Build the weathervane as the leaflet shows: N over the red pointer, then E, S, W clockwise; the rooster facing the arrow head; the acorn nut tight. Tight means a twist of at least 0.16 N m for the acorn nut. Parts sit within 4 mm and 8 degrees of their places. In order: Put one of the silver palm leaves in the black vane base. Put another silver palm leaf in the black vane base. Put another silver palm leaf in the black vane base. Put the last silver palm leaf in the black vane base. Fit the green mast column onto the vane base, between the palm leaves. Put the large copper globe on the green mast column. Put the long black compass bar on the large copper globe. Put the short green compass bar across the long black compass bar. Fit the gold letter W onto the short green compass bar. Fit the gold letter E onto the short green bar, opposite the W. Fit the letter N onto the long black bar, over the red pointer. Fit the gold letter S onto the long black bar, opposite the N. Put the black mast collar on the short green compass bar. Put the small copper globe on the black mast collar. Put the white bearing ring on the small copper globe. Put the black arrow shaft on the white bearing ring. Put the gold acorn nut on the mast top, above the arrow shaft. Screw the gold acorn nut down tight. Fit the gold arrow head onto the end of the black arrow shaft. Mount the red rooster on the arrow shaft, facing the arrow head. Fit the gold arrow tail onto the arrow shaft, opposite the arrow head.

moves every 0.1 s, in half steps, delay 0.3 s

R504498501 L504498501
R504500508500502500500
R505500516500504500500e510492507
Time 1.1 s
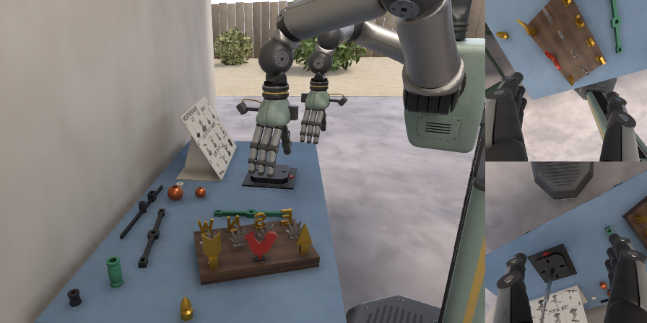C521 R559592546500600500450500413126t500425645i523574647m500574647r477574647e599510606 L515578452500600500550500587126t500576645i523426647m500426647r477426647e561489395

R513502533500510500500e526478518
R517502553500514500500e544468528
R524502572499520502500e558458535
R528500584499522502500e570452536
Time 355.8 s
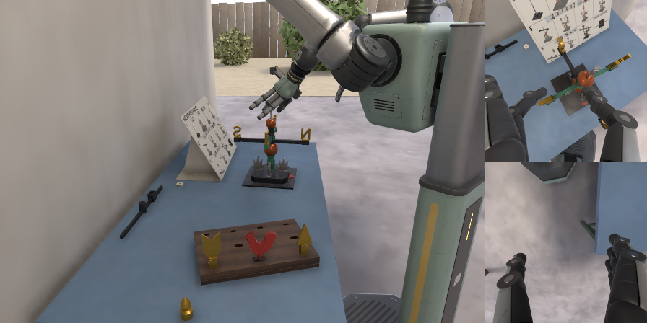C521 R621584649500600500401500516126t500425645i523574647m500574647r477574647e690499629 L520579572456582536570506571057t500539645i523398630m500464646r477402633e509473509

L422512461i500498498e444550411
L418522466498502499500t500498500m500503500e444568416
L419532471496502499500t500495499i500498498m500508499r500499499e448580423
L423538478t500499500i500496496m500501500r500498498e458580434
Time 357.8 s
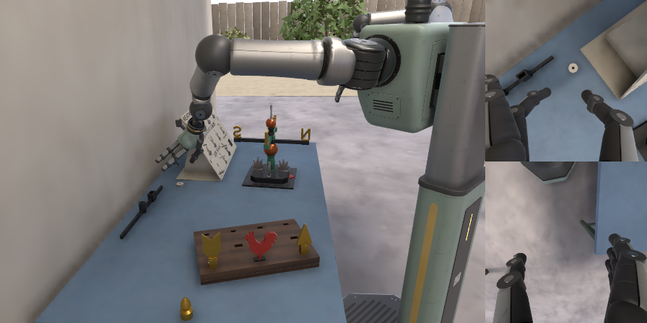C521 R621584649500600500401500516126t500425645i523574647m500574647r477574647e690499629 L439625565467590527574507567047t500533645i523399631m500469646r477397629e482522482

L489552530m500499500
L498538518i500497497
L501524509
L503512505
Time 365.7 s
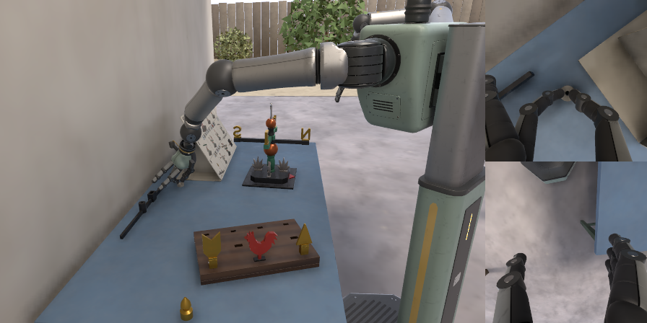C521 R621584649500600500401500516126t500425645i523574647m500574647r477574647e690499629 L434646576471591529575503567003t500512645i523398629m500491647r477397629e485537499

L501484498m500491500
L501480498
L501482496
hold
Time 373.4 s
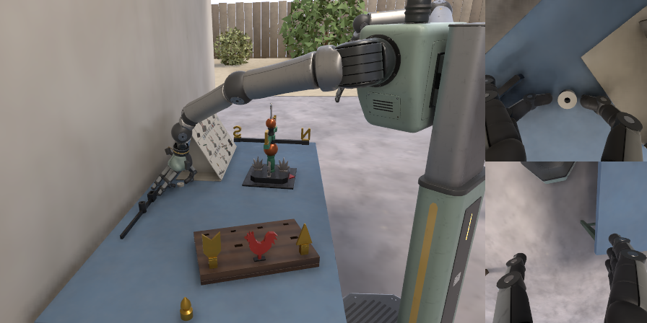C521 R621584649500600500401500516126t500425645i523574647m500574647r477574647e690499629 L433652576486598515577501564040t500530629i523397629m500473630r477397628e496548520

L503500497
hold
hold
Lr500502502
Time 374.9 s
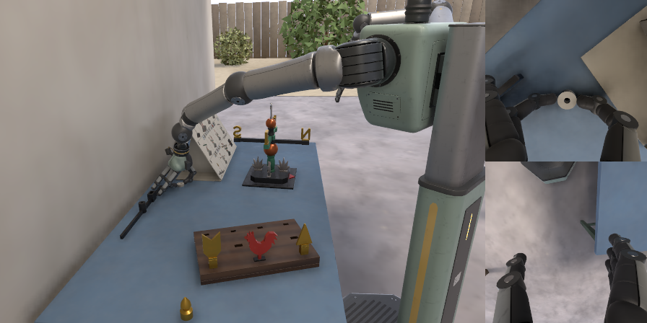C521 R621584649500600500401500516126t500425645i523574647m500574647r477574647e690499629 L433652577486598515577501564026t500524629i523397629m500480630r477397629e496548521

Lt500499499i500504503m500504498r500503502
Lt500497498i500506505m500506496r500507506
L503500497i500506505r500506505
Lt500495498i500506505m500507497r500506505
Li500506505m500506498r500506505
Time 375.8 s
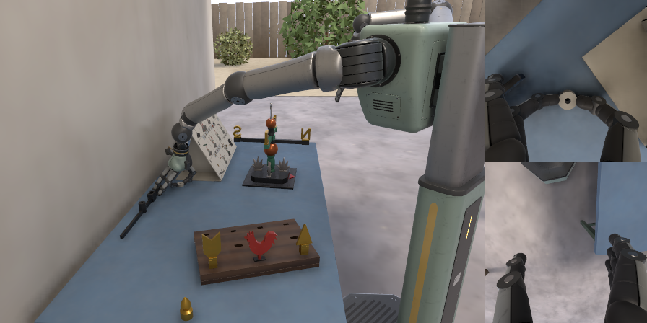C521 R621584649500600500401500516126t500425645i523574647m500574647r477574647e690499629 L433652576486598515577502564022t500523628i523406636m500483630r477398630e496548521

hold
Li500507504r500506505
hold
hold
L506496500i500507504r500506505
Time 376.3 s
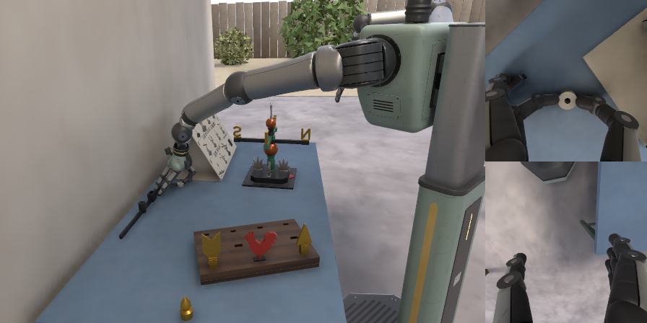C521 R621584649500600500401500516126t500425645i523574647m500574647r477574647e690499629 L432652576485598514576502564022t500523628i523411640m500483630r477400631e496548521

L506492500
L505486497i500507504r500507505
L504482495i500506503r500508506
L501478496
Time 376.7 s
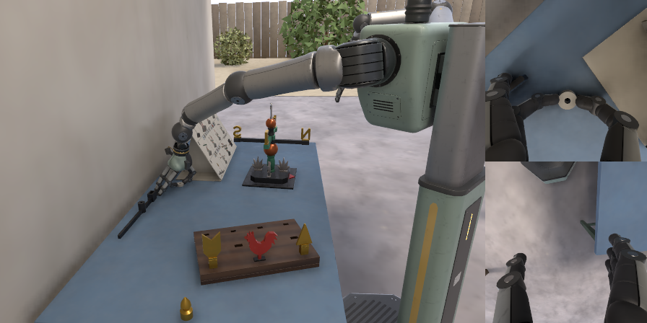C521 R621584649500600500401500516126t500425645i523574647m500574647r477574647e690499629 L433652576486598515576502564022t500523628i523415642m500483630r477401633e496547520

L503480497t500497499m500505499r500507504
L503486497t500498500i500498499m500503500r500503502
Li500494497r500500499
Li500492496r500499499
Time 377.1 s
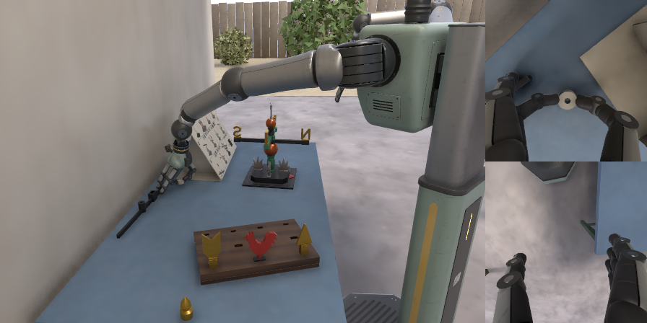C521 R621584649500600500401500516126t500425645i523574647m500574647r477574647e690499629 L433648576486598515577501564022t500523628i523421645m500483630r477409639e493543518

Li500493496r500499499
Li500495497
hold
hold
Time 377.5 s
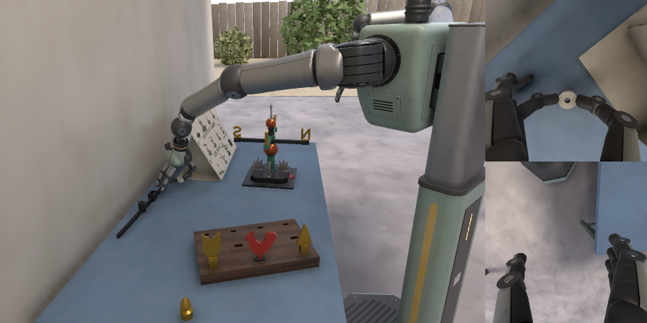C521 R621584649500600500401500516126t500425645i523574647m500574647r477574647e690499629 L433647576486598515577500564023t500523629i523415642m500482631r477412640e493543517

Li500498499r500499499
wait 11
L502492492
L502482486502500501500
L504464474503500503500
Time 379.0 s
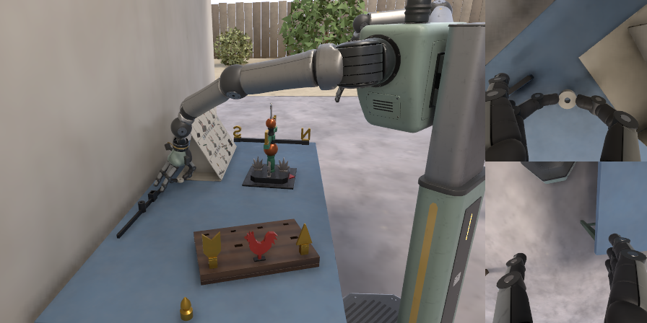C521 R621584649500600500401500516126t500425645i523574647m500574647r477574647e690499629 L433647576486598515577500564023t500523629i523410639m500482631r477410639e493543517

L507448463505500504500
L517432457506500502500
L528424456504498501500
L536420465m500504498
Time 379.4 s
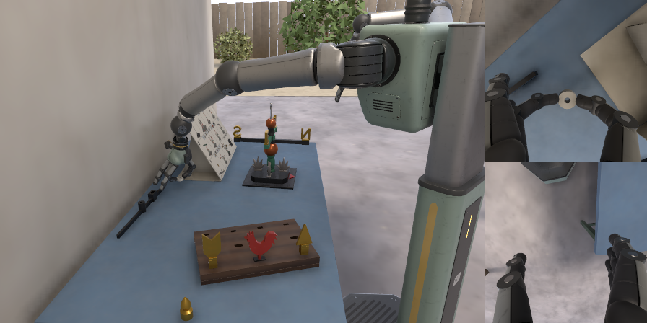C521 R621585649500600500401500516126t500425645i523574647m500574647r477574647e690499629 L433642573485597517577501564023t500523629i523410639m500482631r477410639e487534506

L544418474500498500500t500497499i500501501r500501501
L550422482498496499500t500497498i500503501m500505497r500503502
L552424482499496497500t500496498i500503502m500506497r500505503
L555422479499496497500i500504502r500507504
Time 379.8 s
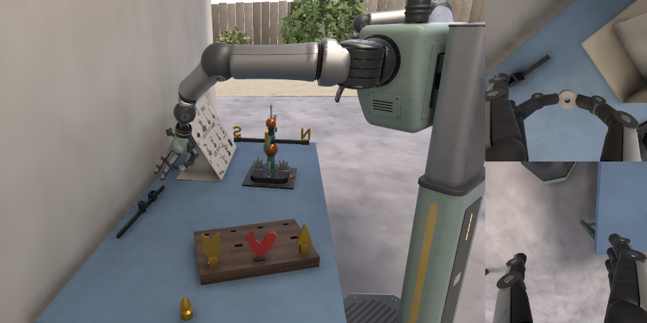C521 R621584649500600500401500517126t500425645i523574647m500574647r477574647e690499629 L440626565483597519576500565023t500523629i523410639m500483631r477410639e482521489

L553424477t500495498i500506503m500507497r500507504
L558422482499498497500r500506503
L560424487499496497500i500506503r500505502
L565426499499496497500i500505502
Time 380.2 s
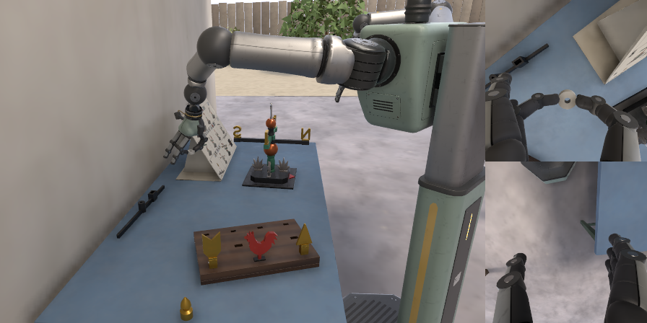C521 R621584649500600500401500516126t500425645i523574647m500574647r477574647e690499629 L451609561483597519574500567022t500523629i523414641m500483630r477416642e483513478

L569432507
L572438518497498497500e511458526
L574448525e517446541
L577454534496498499500e518448550
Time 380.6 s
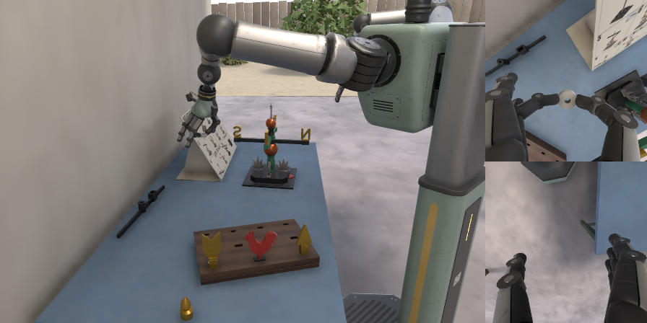C521 R621584649500600500401500517126t500425645i523574647m500574647r477574647e690499629 L464592559483597518572500569022t500522629i523421644m500483630r477422645e484507474

L578460539m500506498e521452555
L579460543499498497500t500497499i500498499m500504499r500498499e526448558
L575462540i500495498m500503499r500495498e526458556
L579462541i500492496r500492497e534454559
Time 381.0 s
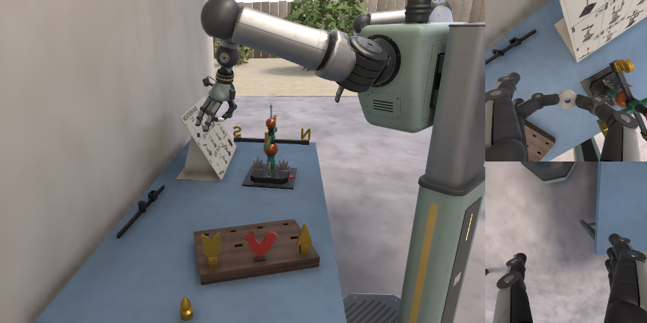C521 R621584649500600500401500517126t500425645i523574647m500574647r477574647e690499629 L480582565483597516571501570022t500522629i523422645m500483630r477422645e488495483

L577464543499498497500i500492496r500493496e540452559
L576464545i500494497m500505498r500495497e540460561
L578466545t500498499i500496498m500504498r500496498
L576472545499500497500i500497498r500497498e542470559
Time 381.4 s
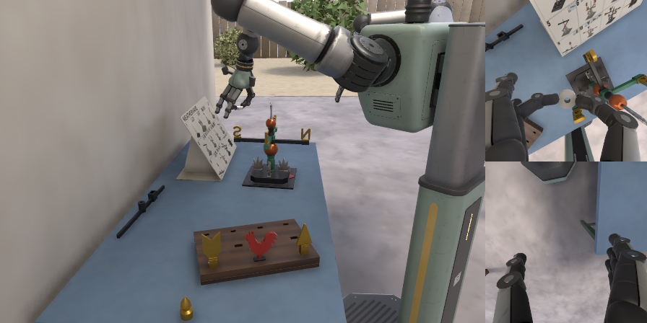C521 R621585649500600500401500516126t500425645i523574647m500574647r477574647e690499629 L497574575484598515570501571022t500522629i523417642m500482631r477415642e495484495

L573484541r500498499e551466560
L561506534
L549526526
L531530514
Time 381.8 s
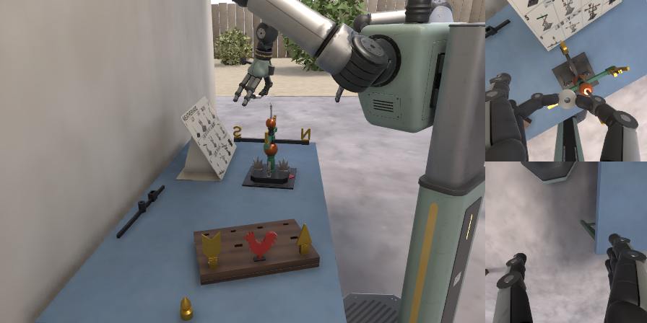C521 R621584649500600500401500516126t500425645i523574647m500574647r477574647e690499629 L514567585485598514570500572022t500523629i523411639m500483631r477411640e505477508

L515518505
L506508500
hold
hold
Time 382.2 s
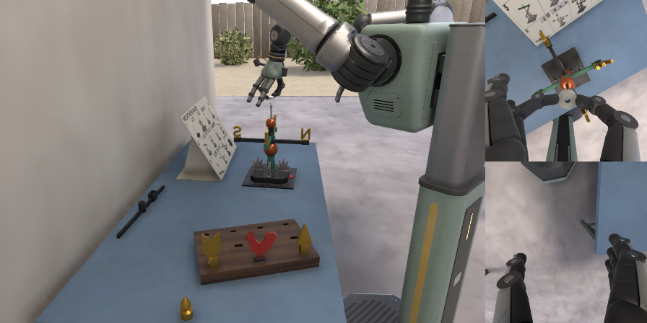C521 R621585649500600500401500517126t500425645i523574647m500574647r477574647e690499629 L523572591485598514570501572022t500523629i523411639m500483630r477410639e508479515

L499498496500498500500
L499498497
hold
hold
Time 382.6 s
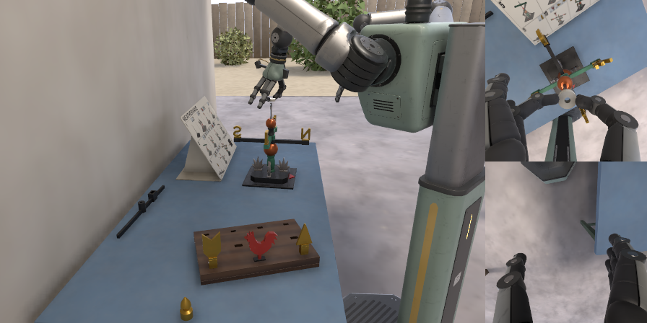C521 R621584649500600500401500516126t500425645i523574647m500574647r477574647e690499629 L524573591485598514570500572022t500523629i523410639m500483630r477410639e508479515

L499500496
L497502495
L497502495
L497502495
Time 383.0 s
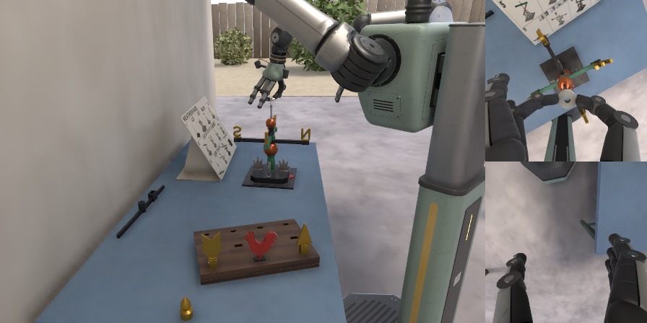C521 R621585649500600500401500517126t500425645i523574647m500574647r477574647e690499629 L524573591485598514569500572022t500523629i523410639m500483630r477410639e508479515

L499504497
L499504497
L499504496
hold
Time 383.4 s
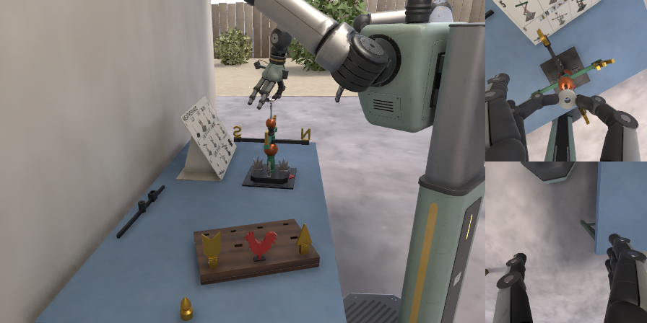C521 R621584649500600500401500516126t500425645i523574647m500574647r477574647e690499629 L523574591485598514569500572022t500523629i523410639m500483630r477410639e507479515

L501502496
L501504498
L499508497
L498510499
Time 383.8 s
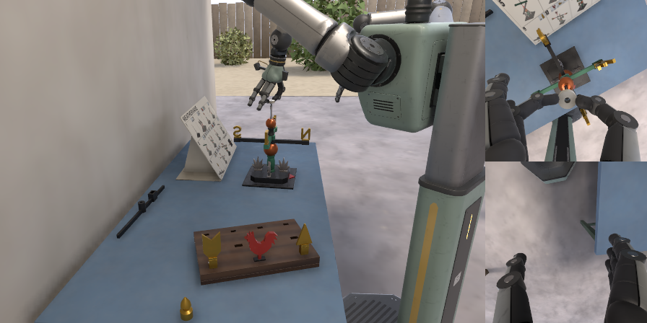C521 R621584649500600500401500516126t500425645i523574647m500574647r477574647e690499629 L523575591485598514569500572022t500523629i523410639m500483630r477410639e507480516

L499510497
L499510497
L501510498
L501510498
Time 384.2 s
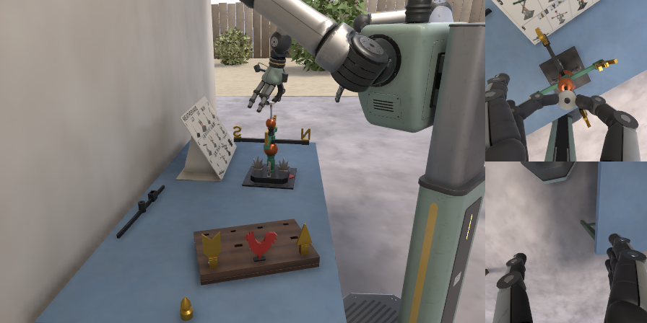C521 R621584649500600500401500516126t500425645i523574647m500574647r477574647e690499629 L523577591485598514569500572022t500522629i523410639m500483630r477410639e507481516

L499496497t500497499i500501501m500505498r500501500
Li500502501r500502501
L501494496i500503502r500503501
Lr500502501
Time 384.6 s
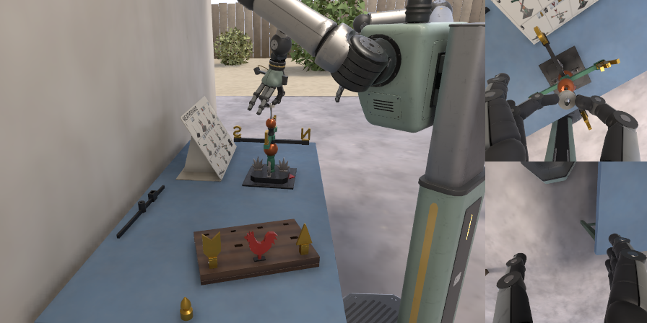C521 R621585649500600500401500516126t500425645i523574647m500574647r477574647e690499629 L523578591485598514569500572022t500522628i523411639m500483630r477410639e506482517

hold
hold
L501500498t500498499m500504499r500501501
L501502498i500499499r500499500
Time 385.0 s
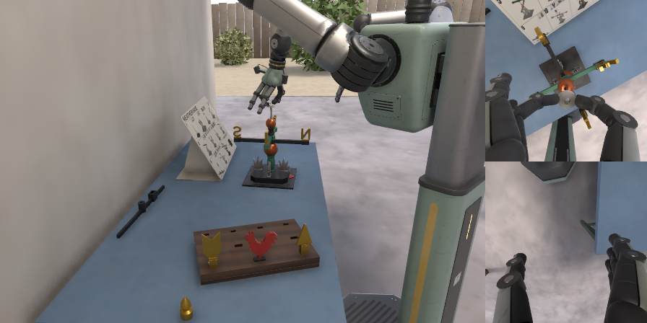C521 R621584649500600500401500516126t500425645i523574647m500574647r477574647e690499629 L523578591485598514569500572021t500522629i523413640m500483630r477413640e506482517

L501504498i500498499r500498499
L499508497i500497499
L499510497
L501510498
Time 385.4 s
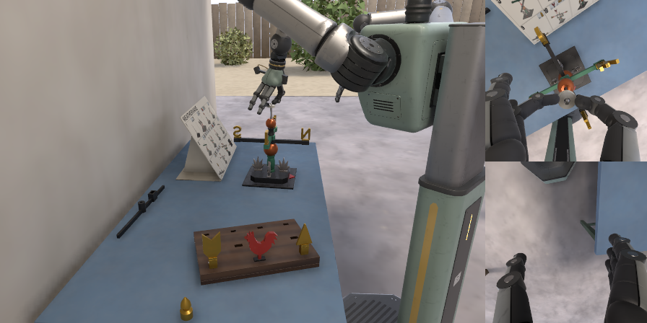C521 R621584649500600500401500516126t500425645i523574647m500574647r477574647e690499629 L523578591485598514569500572021t500522628i523413640m500483631r477412640e506482517

L501510498i500498498r500499499
L501510498
L501510496
L501510496i500501500
